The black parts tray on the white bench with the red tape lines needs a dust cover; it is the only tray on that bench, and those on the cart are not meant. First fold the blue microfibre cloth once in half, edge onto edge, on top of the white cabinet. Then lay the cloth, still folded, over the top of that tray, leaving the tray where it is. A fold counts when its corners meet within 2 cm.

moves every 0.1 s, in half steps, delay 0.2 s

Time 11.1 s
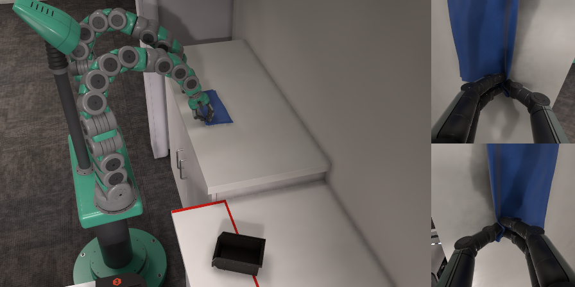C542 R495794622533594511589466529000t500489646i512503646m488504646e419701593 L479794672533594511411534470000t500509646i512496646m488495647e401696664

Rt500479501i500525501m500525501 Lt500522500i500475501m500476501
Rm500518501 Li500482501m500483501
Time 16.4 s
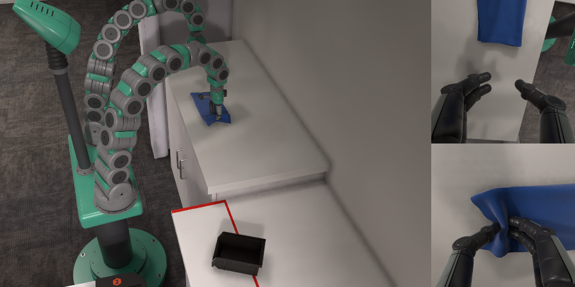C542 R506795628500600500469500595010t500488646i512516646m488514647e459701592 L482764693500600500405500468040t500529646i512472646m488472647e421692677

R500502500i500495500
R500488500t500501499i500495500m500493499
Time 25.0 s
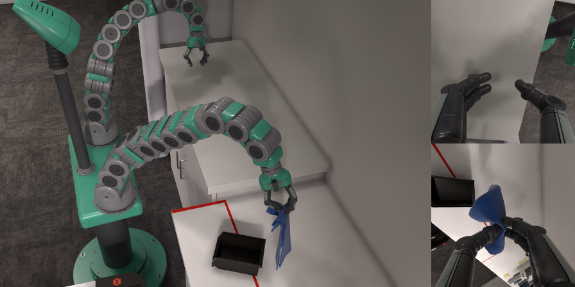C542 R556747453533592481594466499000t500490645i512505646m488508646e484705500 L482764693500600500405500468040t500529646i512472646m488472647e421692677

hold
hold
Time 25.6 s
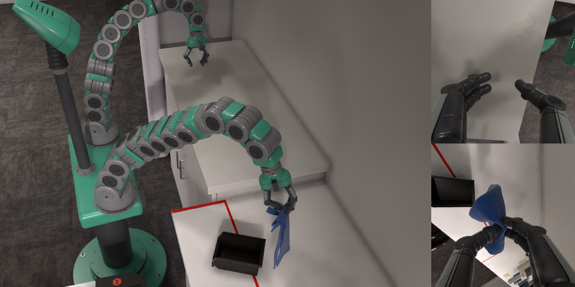C542 R556747453533592481594466499000t500490645i512505646m488508646e484705500 L482764693500600500405500468040t500529646i512472646m488472647e421692677

R500500500
hold
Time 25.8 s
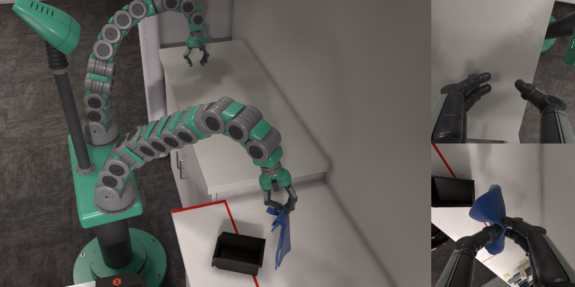C542 R556747453533592481594466499000t500490645i512505646m488508646e484705500 L482764693500600500405500468040t500529646i512472646m488472647e421692677

hold
hold
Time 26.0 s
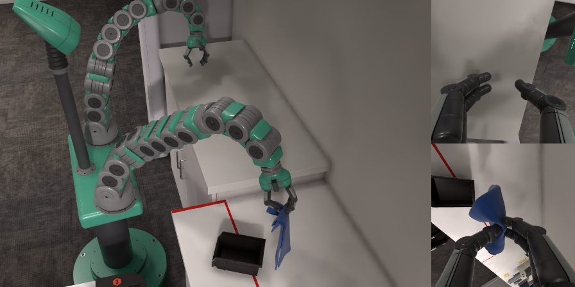C542 R556747453533592481594466499000t500490645i512505646m488508646e484705500 L482764693500600500405500468040t500529646i512472646m488472647e421692677

hold
hold
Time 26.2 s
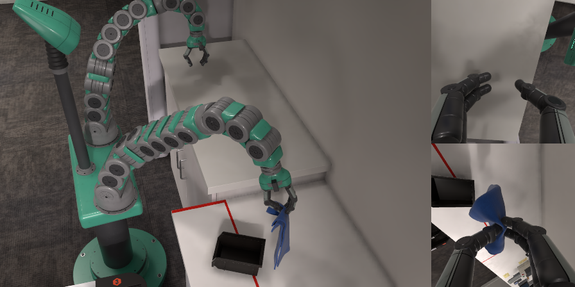C542 R556747453533592481594466499000t500490645i512505646m488508646e484705500 L482764693500600500405500468040t500529646i512472646m488472647e421692677

hold
hold
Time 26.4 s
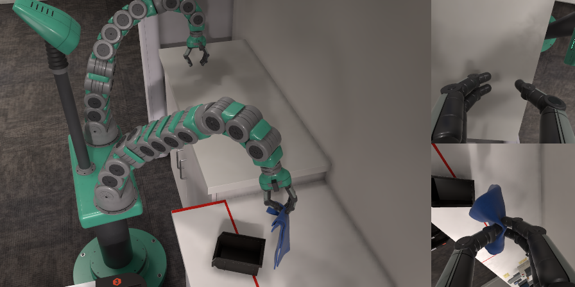C542 R556747453533592481594466499000t500490645i512505646m488508646e484705500 L482764693500600500405500468040t500529646i512472646m488472647e421692677

hold
hold
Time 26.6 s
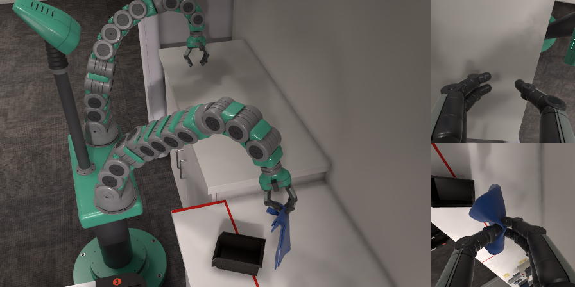C542 R556747453533592481594466499000t500490645i512505646m488508646e484705500 L482764693500600500405500468040t500529646i512472646m488472647e421692677

hold
hold
hold
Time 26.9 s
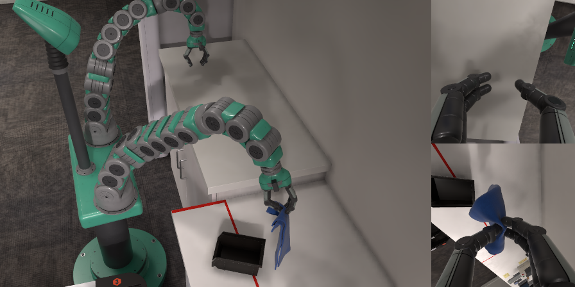C542 R556747453533592481594466499000t500490645i512505646m488508646e484705500 L482764693500600500405500468040t500529646i512472646m488472647e421692677

hold
R500520500506500501500
R502544499511500502500
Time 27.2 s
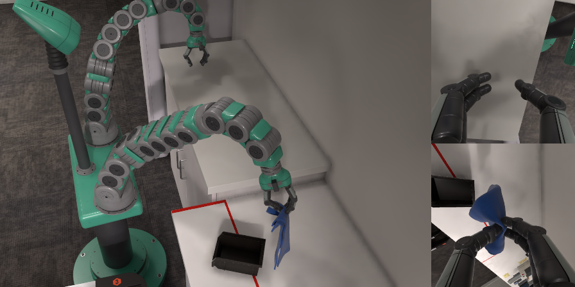C542 R556747453533592481594466499000t500490645i512505646m488508646e484705500 L482764693500600500405500468040t500529646i512472646m488472647e421692677

R502568499516500506500
R499580498519500506500
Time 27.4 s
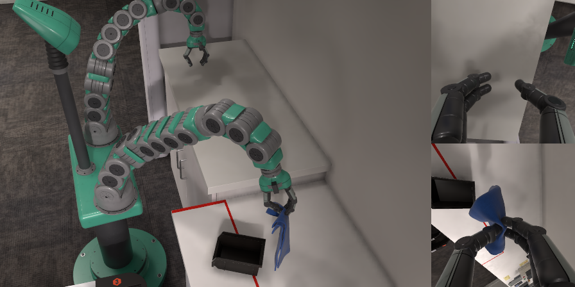C542 R556752453532593485594467498000t500490645i512505646m488508646e484707498 L482764693500600500405500468040t500529646i512472646m488472647e421692677

R484574502520500510500
R465558506516500516500
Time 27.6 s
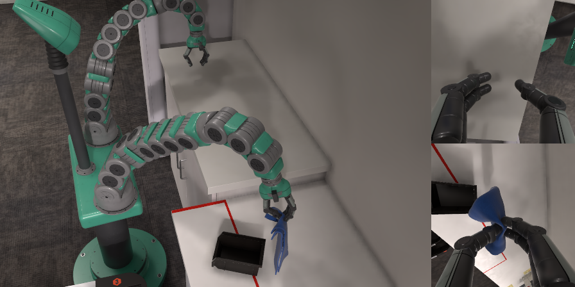C542 R556761453530595491595469496000t500491645i512505646m488508646e485710495 L482764693500600500405500468040t500529646i512472646m488472647e421692677

R450534509510498517500e481488484
R440514513504498519500e474474494
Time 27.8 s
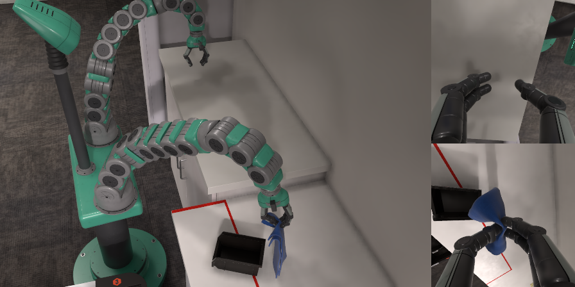C542 R552767454525597497597475494000t500490645i512505646m488508646e485712492 L482764693500600500405500468040t500529646i512472646m488472647e421692677

R435508512502500520500
R438510512502502520500
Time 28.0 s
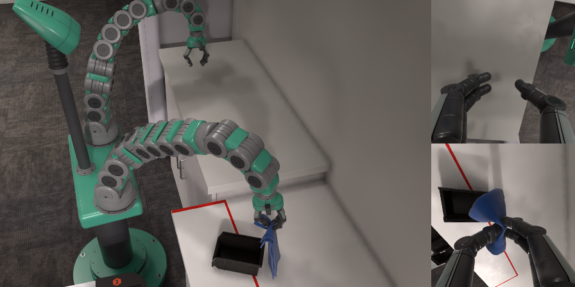C542 R545769456518598499598482495000t500490645i512505646m488507645e481709492 L482764693500600500405500468040t500529646i512472646m488472647e421692677

R438520512502504520500
R439524511501504519500 L500500500
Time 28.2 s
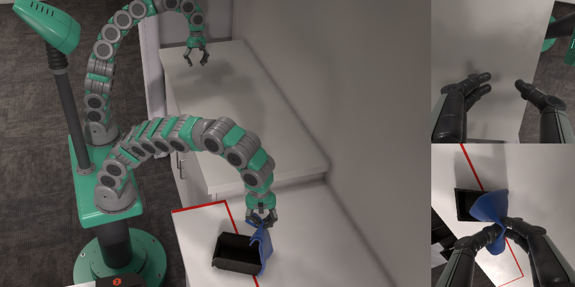C542 R538771457511599499599489494000t500490645i512505646m488507645e478706492 L482764693500600500405500468040t500529646i512472646m488472647e421692677

R442530512502504516500
R445536509503504510500m500478488
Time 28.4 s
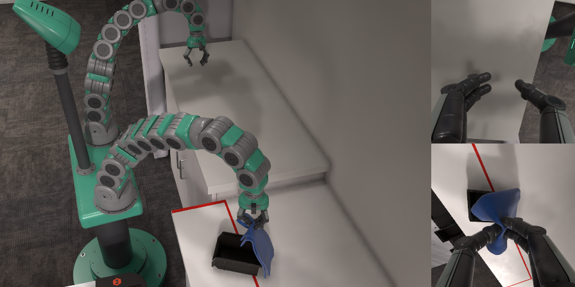C542 R531773459505600499600495493000t500490645i512505646m488507645e475705493 L482764693500600500405500468040t500529646i512472646m488472647e421692677

R451540510501504504500
R453542509501506502500
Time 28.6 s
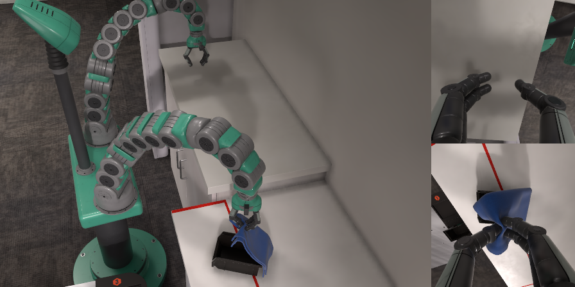C542 R525778460501600500600499492000t500490645i512505646m488507645e471704493 L482764693500600500405500468040t500529646i512472646m488472647e421692677

R457550509
R461554508501504502500
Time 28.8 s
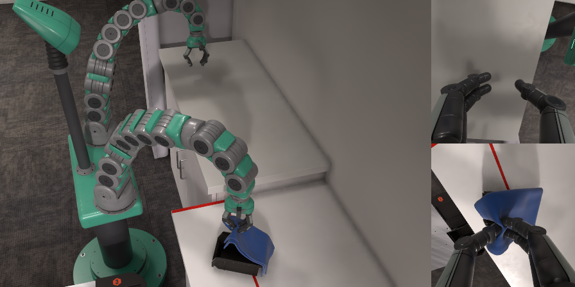C542 R520783461500600500599500490000t500490645i512505646m488507645e466703492 L482764693500600500405500468040t500529646i512472646m488472647e421692677

R470554506500504500500
R475552506500506500500
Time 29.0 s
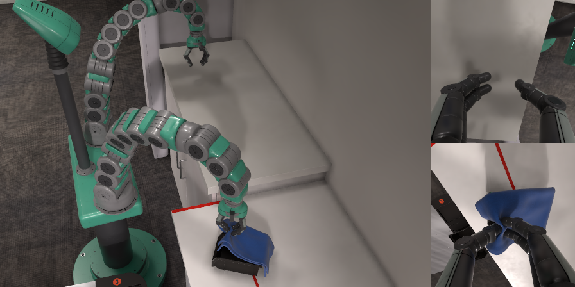C542 R516789462500600500599500489000t500490645i512505646m488507645e462703491 L482764693500600500405500468040t500529646i512472646m488472647e421692677

R481548504
R484540502503504500500
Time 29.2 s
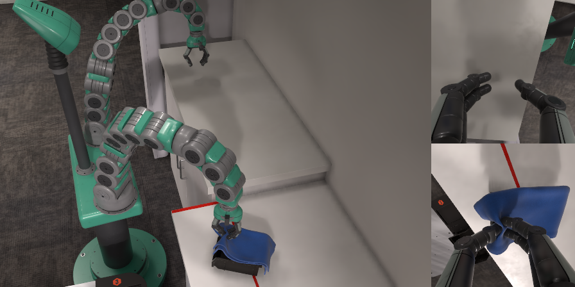C542 R513795463500600499599500487000t500490645i512505646m488507645e460705490 L482764693500600500405500468040t500529646i512472646m488472647e421692677

R487536502
R490530503500502500500
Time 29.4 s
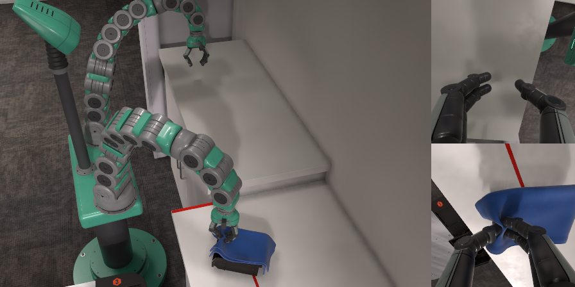C542 R511800463500600500599500486000t500490645i512505646m488507645e459706489 L482764693500600500405500468040t500529646i512472646m488472647e421692677

R494516502
R498504501500502500500
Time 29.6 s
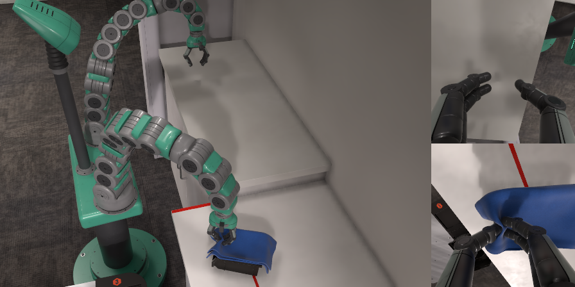C542 R510803463500600500599500485000t500490645i512505646m488507645e458707488 L482764693500600500405500468040t500529646i512472646m488472647e421692677

R500500500
hold
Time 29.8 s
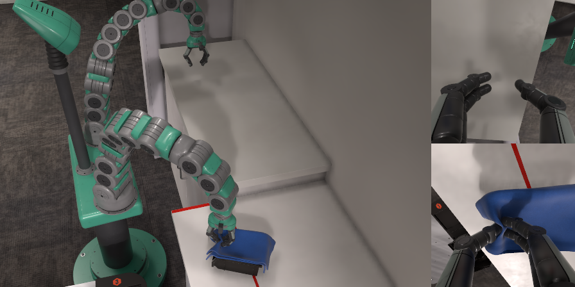C542 R510804463500600500599500485000t500490645i512505646m488507645e458707488 L482764693500600500405500468040t500529646i512472646m488472647e421692677

hold
hold
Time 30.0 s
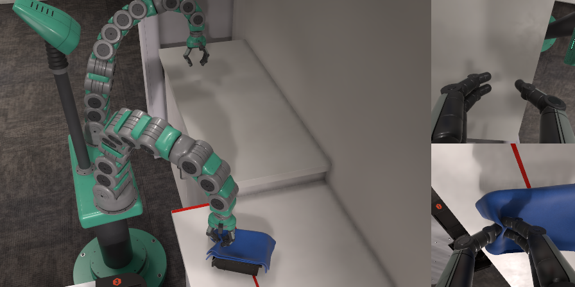C542 R510804463500600500599500484000t500490645i512505646m488507645e458707488 L482764693500600500405500468040t500529646i512472646m488472647e421692677

hold
hold
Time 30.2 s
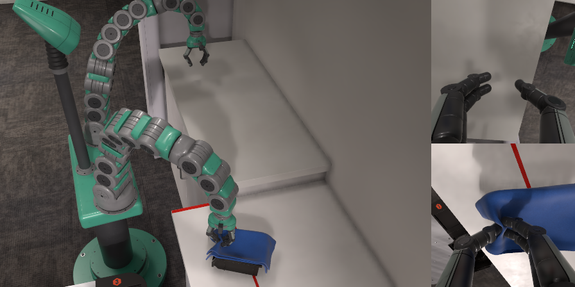C542 R510804463500600500599500484000t500490645i512505646m488507645e458707488 L482764693500600500405500468040t500529646i512472646m488472647e421692677

hold
hold
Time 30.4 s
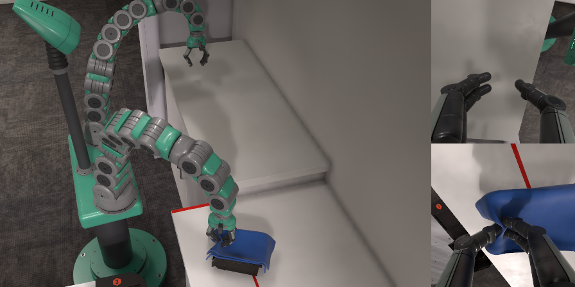C542 R510804463500600500599500484000t500490645i512505646m488507645e458707488 L482764693500600500405500468040t500529646i512472646m488472647e421692677

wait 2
R500500500500500500500t500528482i500479487m500480489
R497500500t500509493i500498496m500498497
R496500501t500480501i500526501m500524502
R491500501t500466501i500537501m500530502
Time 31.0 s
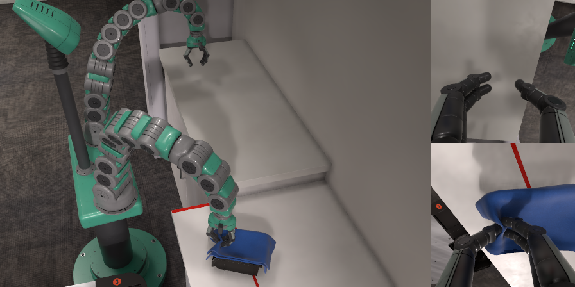C542 R510804463500600500599500485000t500490645i512505646m488507645e458707488 L482764693500600500405500468040t500529646i512472646m488472647e421692677

R490500503t500462501i500538500m500536501
R488498504t500476500i500524499m500524500
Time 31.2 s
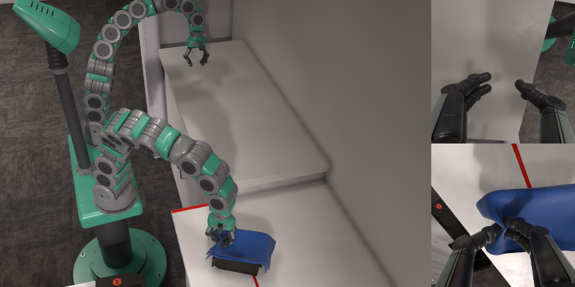C542 R509804463500600500599500485015t500484644i512515646m488516646e457707488 L482764693500600500405500468040t500529646i512472646m488472647e421692677

R487494502t500491499i500510499m500512499
R487488502t500499500i500502500m500503500
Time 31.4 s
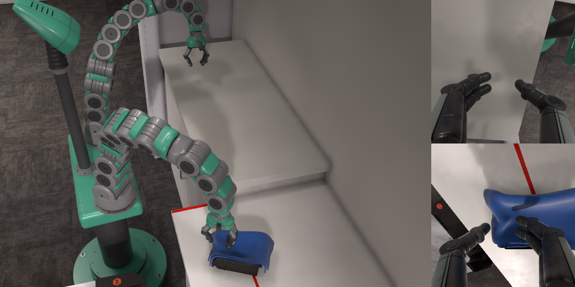C542 R508804464500600500599500484063t500458646i512540647m488538647e456707489 L482764693500600500405500468040t500529646i512472646m488472647e421692677

R491476501t500501500
R496462501i500499500
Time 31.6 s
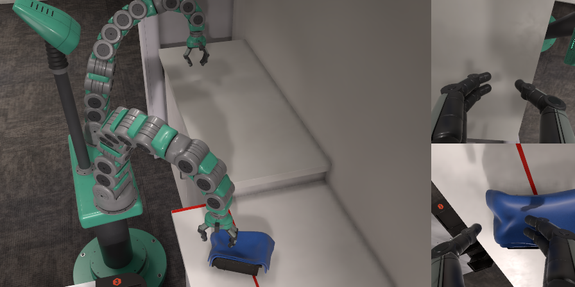C542 R506803464500600500599500484074t500454645i512545646m488545646e454706489 L482764693500600500405500468040t500529646i512472646m488472647e421692677

R506446501
R518438504
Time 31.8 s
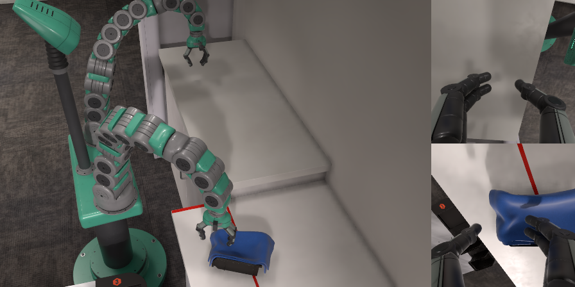C542 R505799464500600500599500484073t500454645i512545647m488544647e452704490 L482764693500600500405500468040t500529646i512472646m488472647e421692677

R541436505
R561438506
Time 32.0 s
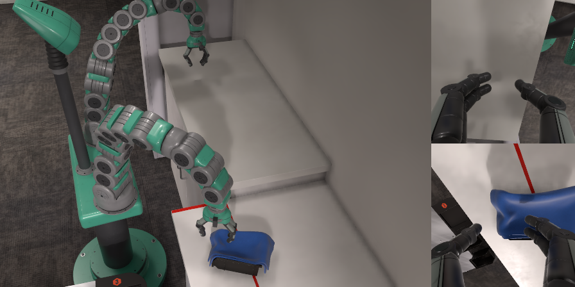C542 R506793465500600500599500484073t500454645i512545646m488544647e453701491 L482764693500600500405500468040t500529646i512472646m488472647e421692677

R567442508
R563446509
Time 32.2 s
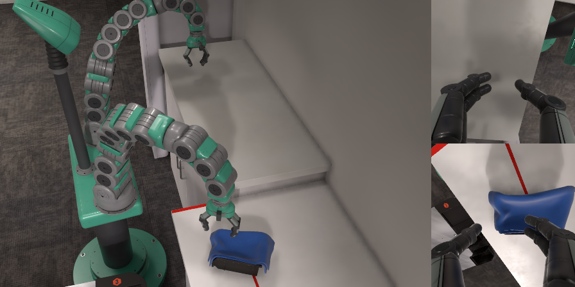C542 R511786465500600500599500484073t500454645i512544646m488544647e459700493 L482764693500600500405500468040t500529646i512472646m488472647e421692677

R551458506
R535472504
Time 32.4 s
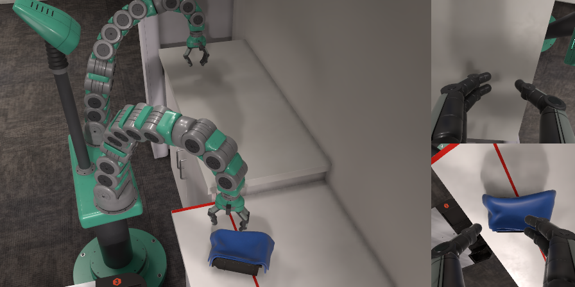C542 R519779466500600500599500484073t500454645i512544646m488544647e465700495 L482764693500600500405500468040t500529646i512472646m488472647e421692677

R517486503
hold
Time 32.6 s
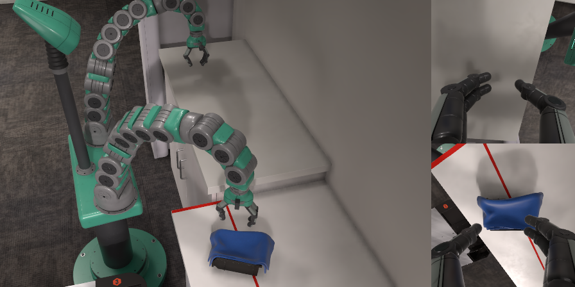C542 R524775466500600501599500484073t500454645i512544646m488544647e469701496 L482764693500600500405500468040t500529646i512472646m488472647e421692677

hold
hold
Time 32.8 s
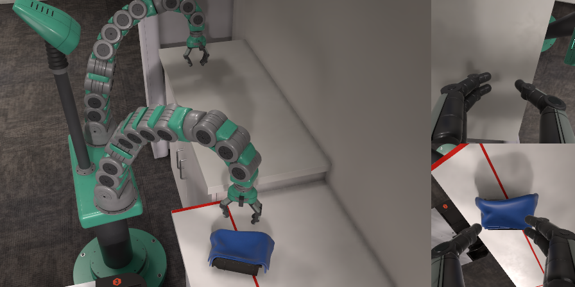C542 R525774466500600500599500484073t500454645i512544646m488544647e470701497 L482764693500600500405500468040t500529646i512472646m488472647e421692677

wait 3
R500502497
hold
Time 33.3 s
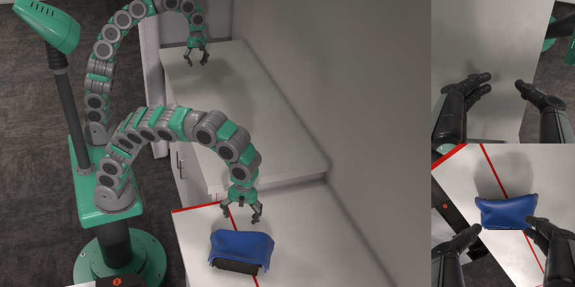C542 R525774466500600500599500484073t500454645i512544646m488544647e470701497 L482764693500600500405500468040t500529646i512472646m488472647e421692677

hold
hold
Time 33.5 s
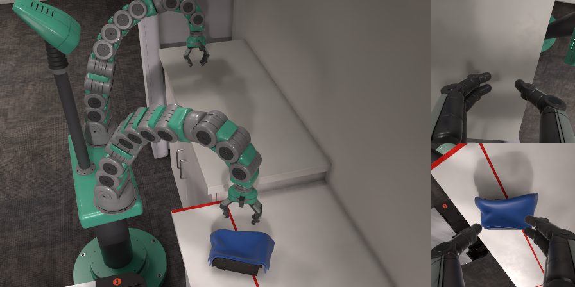C542 R525774466500600500599500484073t500454645i512544646m488544647e470701496 L482764693500600500405500468040t500529646i512472646m488472647e421692677

hold
hold
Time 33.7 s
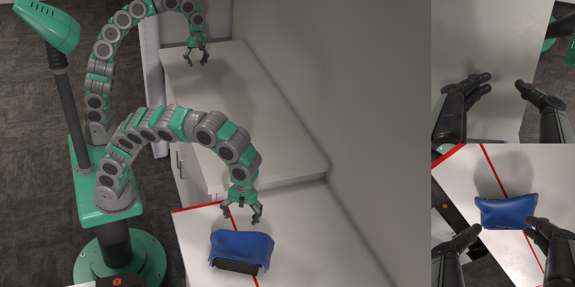C542 R525774466500600500599500484073t500454645i512544646m488544647e470701496 L482764693500600500405500468040t500529646i512472646m488472647e421692677

hold
hold
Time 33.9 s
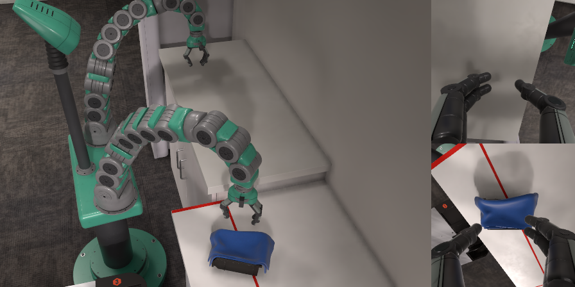C542 R525774466500600500599500484073t500454645i512544646m488544647e470701496 L482764693500600500405500468040t500529646i512472646m488472647e421692677

hold
hold
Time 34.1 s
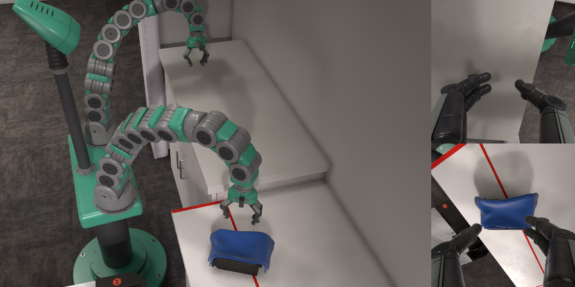C542 R525774466500600500599500484073t500454645i512544646m488544647e470701496 L482764693500600500405500468040t500529646i512472646m488472647e421692677

hold
hold
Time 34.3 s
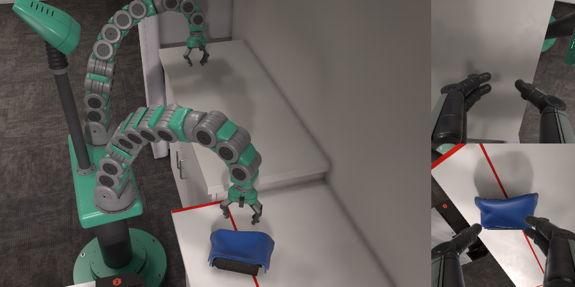C542 R525774466500600500599500484073t500454645i512544646m488544647e470701496 L482764693500600500405500468040t500529646i512472646m488472647e421692677

done
